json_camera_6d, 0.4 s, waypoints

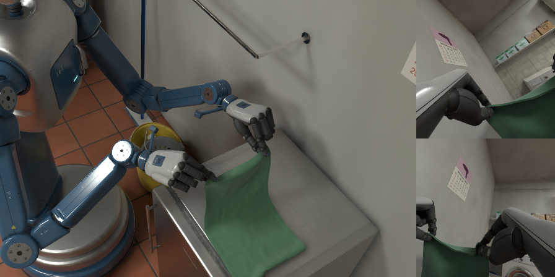R 5 123 1393, 86 45 26, 36 -15 -92, 0, tips 21 54 177, 25 73 178, 9 64 89, -15 61 80, -31 59 72. L 183 42 1480, 44 89 7, -49 18 85, 0, tips 22 -53 178, 24 -73 178, 9 -64 89, -15 -61 79, -31 -59 72. Camera 2176, 4 -66 -75
{"right": {"position": [0.005, 0.123, 1.393], "rotation": [0.375, -0.882, 0.286, 0.358, -0.147, -0.922], "gripper": 0.000, "thumb": [0.021, 0.054, 0.177], "index": [0.025, 0.073, 0.178], "middle": [0.009, 0.064, 0.089], "ring": [-0.015, 0.061, 0.080], "little": [-0.031, 0.059, 0.072]}, "left": {"position": [0.183, 0.042, 1.480], "rotation": [-0.750, 0.411, -0.518, -0.490, 0.181, 0.853], "gripper": 0.000, "thumb": [0.022, -0.053, 0.178], "index": [0.024, -0.073, 0.178], "middle": [0.009, -0.064, 0.089], "ring": [-0.015, -0.061, 0.079], "little": [-0.031, -0.059, 0.072]}}

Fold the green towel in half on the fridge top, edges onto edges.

{"right": {"position": [-0.005, 0.123, 1.414], "rotation": [0.375, -0.882, 0.286, 0.358, -0.147, -0.922], "gripper": 0.000, "thumb": [0.024, 0.083, 0.165], "index": [0.029, 0.044, 0.166], "middle": [0.009, 0.064, 0.089], "ring": [-0.015, 0.061, 0.079], "little": [-0.030, 0.059, 0.073]}, "left": {"position": [0.173, 0.042, 1.500], "rotation": [-0.741, 0.425, -0.520, -0.483, 0.201, 0.852], "gripper": 0.000, "thumb": [0.025, -0.084, 0.165], "index": [0.029, -0.044, 0.166], "middle": [0.009, -0.064, 0.089], "ring": [-0.015, -0.062, 0.079], "little": [-0.030, -0.059, 0.072]}}
